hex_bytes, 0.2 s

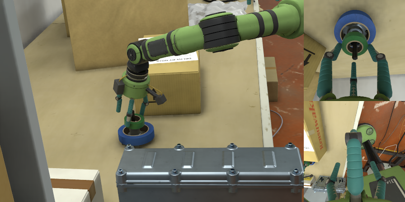R 338 459 1741, 0 100 0, 79 0 61, 102. L -131 691 1393, -25 95 18, -10 16 -98, 70. Camera 770, -4 42 91, 100 9 0

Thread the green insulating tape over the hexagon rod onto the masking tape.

8008008008008008000007EB7F780D8008008006F2
